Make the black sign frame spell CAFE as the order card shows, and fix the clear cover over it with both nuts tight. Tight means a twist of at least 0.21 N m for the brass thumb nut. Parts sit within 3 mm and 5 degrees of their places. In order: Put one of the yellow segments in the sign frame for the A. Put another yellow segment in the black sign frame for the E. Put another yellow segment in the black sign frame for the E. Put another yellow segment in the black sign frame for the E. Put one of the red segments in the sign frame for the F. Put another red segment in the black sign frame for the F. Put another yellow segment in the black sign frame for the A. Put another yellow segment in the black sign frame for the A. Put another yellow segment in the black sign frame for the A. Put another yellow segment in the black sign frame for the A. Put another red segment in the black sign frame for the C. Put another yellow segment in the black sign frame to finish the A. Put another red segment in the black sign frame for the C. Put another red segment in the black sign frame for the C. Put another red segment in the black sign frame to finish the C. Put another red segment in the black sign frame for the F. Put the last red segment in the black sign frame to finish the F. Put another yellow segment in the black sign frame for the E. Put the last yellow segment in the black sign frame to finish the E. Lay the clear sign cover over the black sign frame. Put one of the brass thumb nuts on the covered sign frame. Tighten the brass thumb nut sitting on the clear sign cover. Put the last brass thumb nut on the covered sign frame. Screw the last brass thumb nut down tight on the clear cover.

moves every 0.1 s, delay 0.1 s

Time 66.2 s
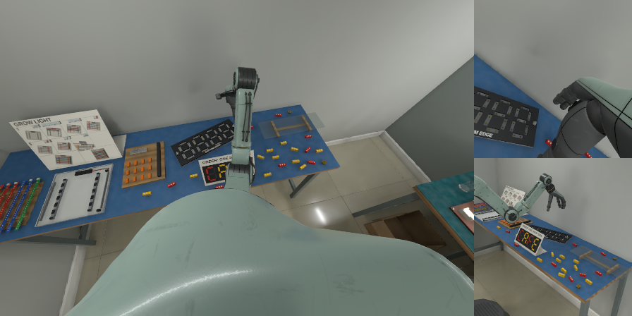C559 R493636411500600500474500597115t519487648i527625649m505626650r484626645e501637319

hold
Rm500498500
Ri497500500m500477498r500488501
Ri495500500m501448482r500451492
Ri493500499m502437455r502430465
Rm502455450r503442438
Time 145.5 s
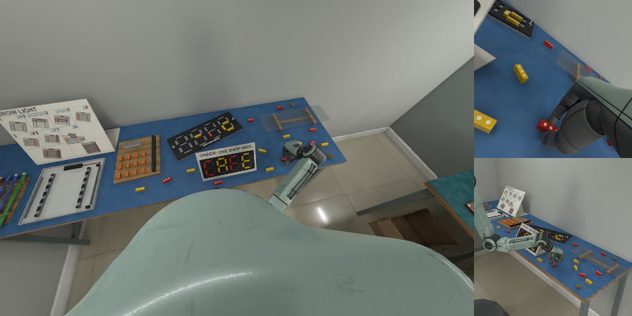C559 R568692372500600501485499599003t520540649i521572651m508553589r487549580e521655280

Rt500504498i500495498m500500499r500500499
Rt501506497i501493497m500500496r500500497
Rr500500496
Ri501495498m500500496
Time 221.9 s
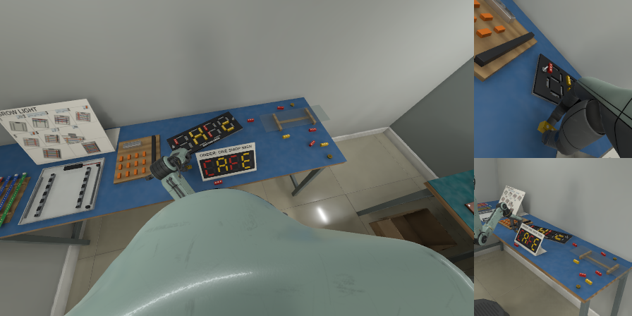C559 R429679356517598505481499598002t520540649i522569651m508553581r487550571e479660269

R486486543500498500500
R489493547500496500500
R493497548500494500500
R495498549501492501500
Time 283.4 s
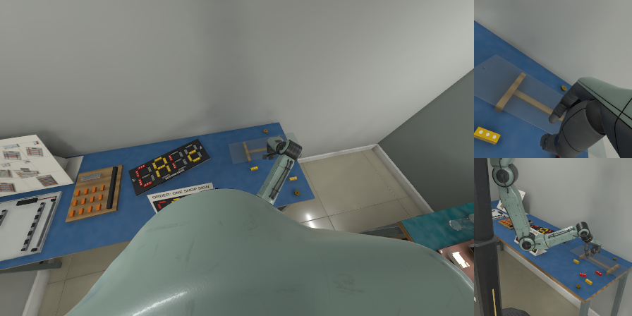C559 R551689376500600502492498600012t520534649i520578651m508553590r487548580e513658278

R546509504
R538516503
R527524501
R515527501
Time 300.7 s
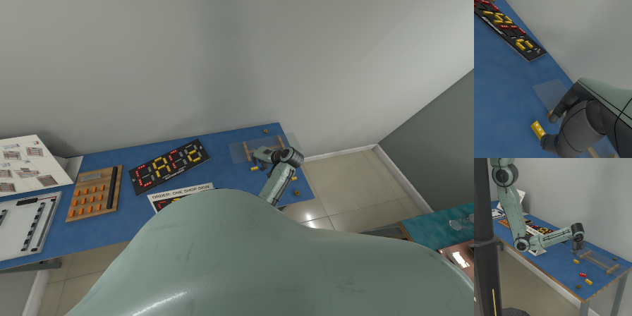C559 R534689357498600502436497577012t520534649i520578650m508553590r487548579e510660271

R547502490
R545508490
R540514491
R530521494499500499500
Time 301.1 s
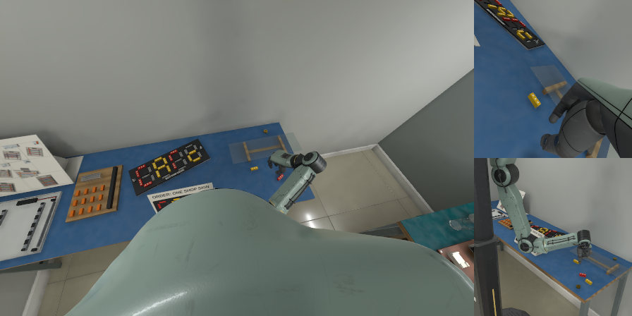C559 R554692352498600502436497577012t520534649i520578650m508553590r487548579e519657274

R520526496
R510526497
R504522499
R501517500
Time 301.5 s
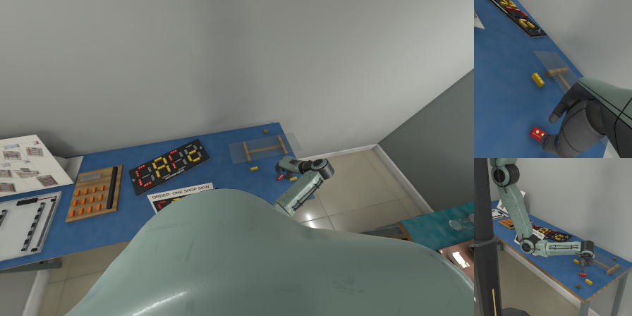C559 R562702350498600502436498577012t520534649i520578650m508553590r487548579e522656274

R500513500
R500509500
R500506500
hold
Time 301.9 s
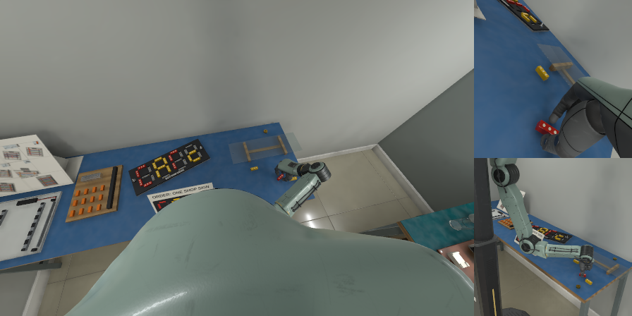C559 R562708351499600502436498577012t520534649i520578650m508553590r487548579e521657274

hold
hold
Rt500503500i501496500
Rt500505500i501494500
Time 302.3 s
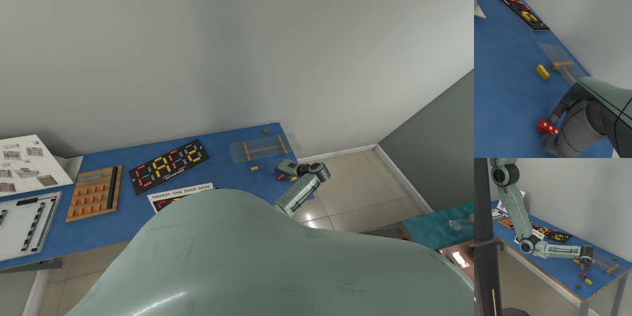C559 R562708351499600502436498577012t520534649i520578650m508553590r487548579e521657274

Ri501494500
Rt500504500i501494500
Rt500504500i501495500
Rt499504500i500494500
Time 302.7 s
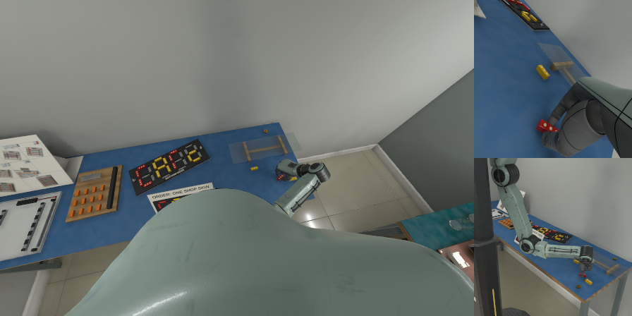C559 R562708351499600502436498577003t520540649i522570651m508553590r487548579e521657274

Rt500502499i500497499
Rt501504498i501494497m500500496r500500497
Rt501505498r500500496
Rt501507499i501493499m500500496
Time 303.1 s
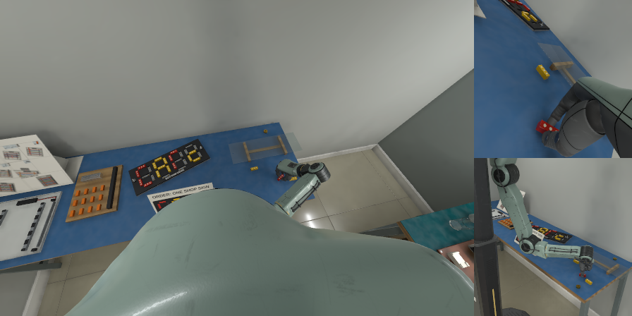C559 R562708351499600502436498577002t520540648i522569650m508553587r487549577e521657274

Ri501494499m500500496r500500497
R500495499m500500496r500500497
R500488499
R499478500m500500497r500501498
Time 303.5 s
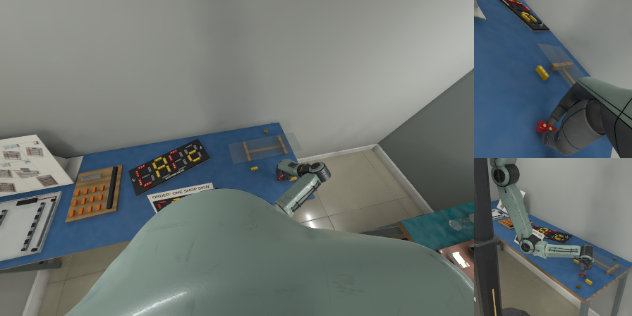C559 R562706350499600502436498577002t520540649i522569651m508553582r487549573e521657274

R496468502
R487464503
R475466505
R464475507
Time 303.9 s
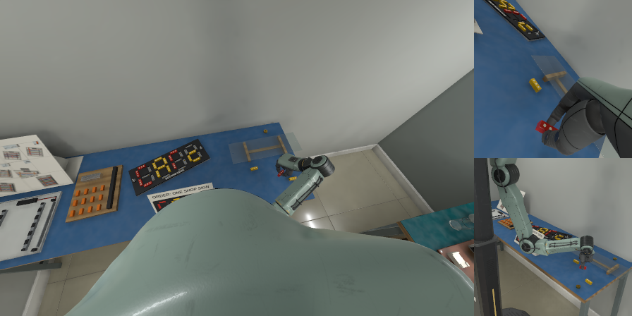C559 R556691352500600502436498577002t520540649i522569651m508553580r487549572e519657274

R456487508500502500500
R452495508
R451498508500502501500
R452499509500502501500
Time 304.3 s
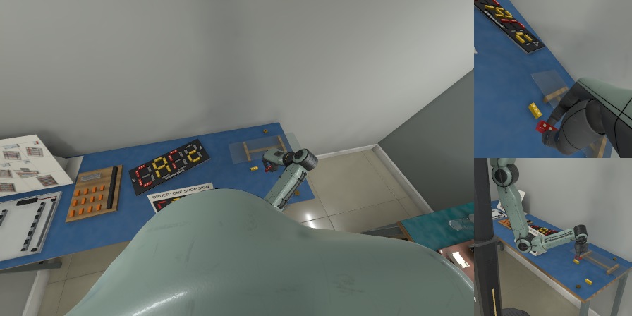C559 R536687355500600501438499579002t520540649i522569651m508553580r487550572e510660270

R452499509500502501500
R451499509500502501500
R452500509500502500500
R452500509500502500500
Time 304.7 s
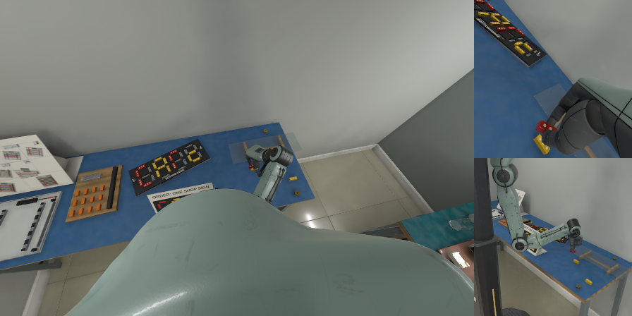C559 R514687360501600500441500581002t520540649i522569651m508553580r487550572e502661266

R451500509501503501500
R451501508
R451501508500502500500
R451500509500502500500
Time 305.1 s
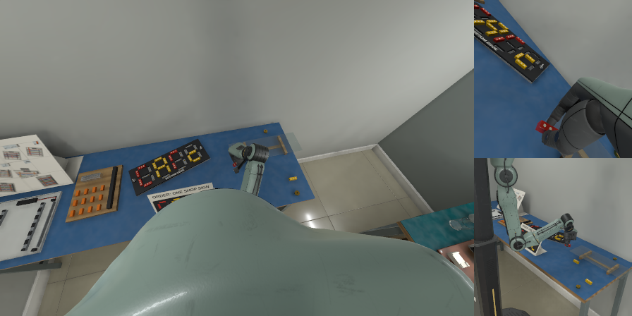C559 R495687363501600500443500582002t520540649i522569651m508553580r487550572e498662264

R451500510501502501500
R451500510501502501500
R452499509500502501500
R452499509500502501500
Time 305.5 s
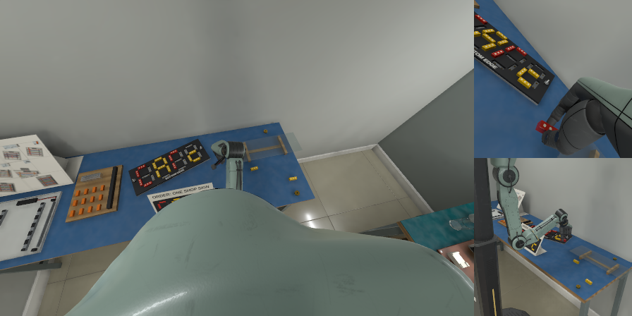C559 R470687368501600500447501585002t520540649i522569651m508553580r487550572e494662266

R451499511501502500500
R451499511501502500500
R451499510500502501500
R451499510500502501500
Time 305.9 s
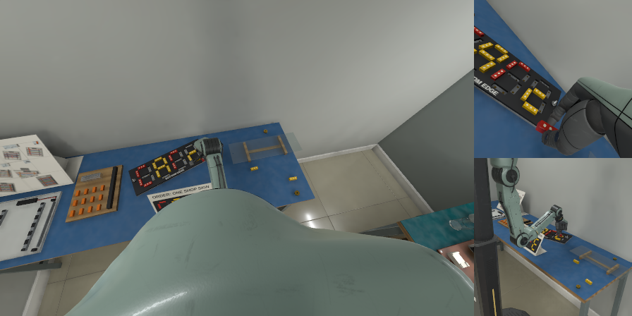C559 R451686372501600500449501586002t520540649i522569651m508553580r487550572e491661270

R452499510501502500500
R452500509501502500500
R451500509500502501500
R452502509
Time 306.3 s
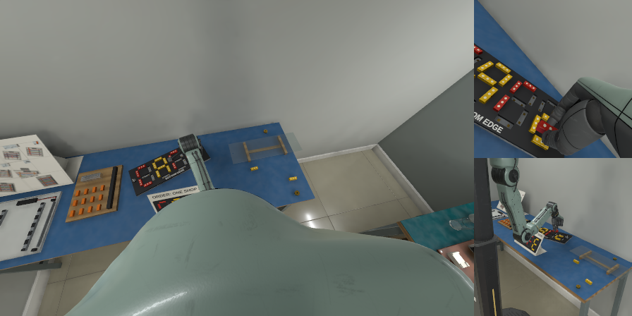C559 R429686376502600500452501588002t520540649i522569651m508553580r487550572e483658278

R454506510
R461513508
R472521506
R483525504501501500500
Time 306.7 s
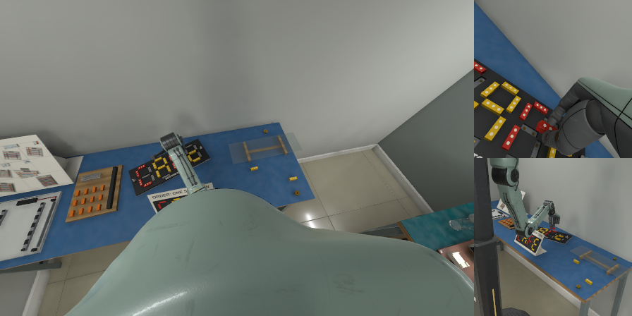C559 R410691379502600499453501588002t520540649i522569651m508553580r487550572e474655285

R493524501
R498521500
R501516501t502507498i500494498r500501499
R501511501
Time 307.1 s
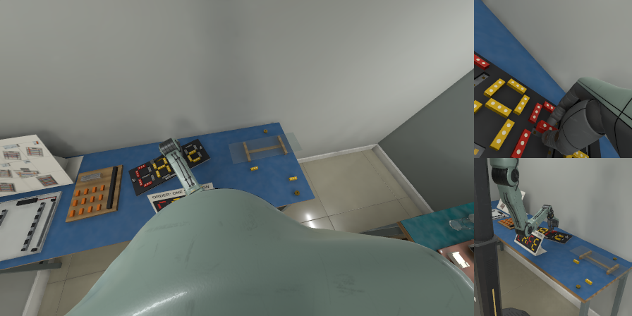C559 R407701380502600500453501588002t520540649i522569651m508553580r487550572e472654286

R501508500
R501504500
hold
hold
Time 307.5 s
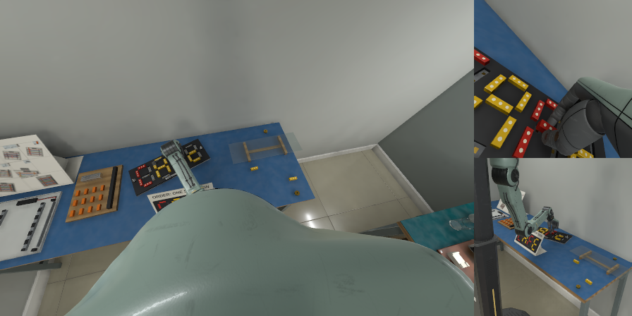C559 R407703380502600500453501588001t520541649i521569651m508553580r487550571e472654285

R500500500
hold
R500500500500498501500
R500500499500496501500
R500501499501496500500
R500501499
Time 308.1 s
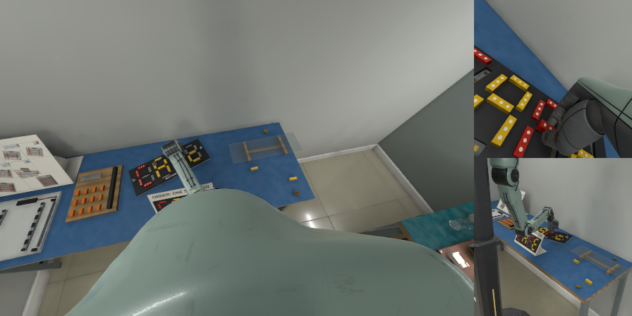C559 R407703380501600500450500587001t520541649i521569651m508553580r487550571e473655285

R500501499
R500501500
hold
R500501500
